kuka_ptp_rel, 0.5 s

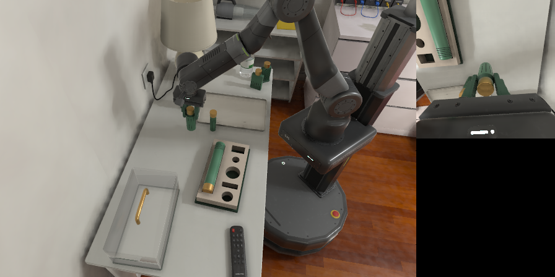R joints 29 42 83 0 55 -71, 482 -310 144, 0 0 -100, 67 -74 0, 36. Torso joints 445. Base. Camera 866 370 945, -36 -52 -77, -83 56 1

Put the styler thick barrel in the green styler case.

PTP_REL {A1 -7.05, A2 -4.38, A3 3.94, A4 0.01, A5 0.48, A6 7.05}
GRIP(26.5)
